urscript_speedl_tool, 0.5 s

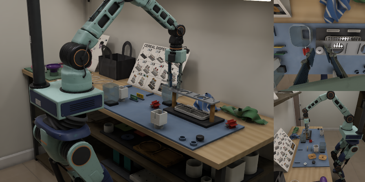R 201 513 1746, 0 100 0, 82 0 -57, 38. Base. Camera 669, 0 30 95, 100 -1 0

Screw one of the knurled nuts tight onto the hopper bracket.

speedl(in_tool([0.004, 0.002, -0.002, -0.01, 0.00, -2.00]), a=5)
rq_move(186)
set_base([0.000, 0.000, 0.000])
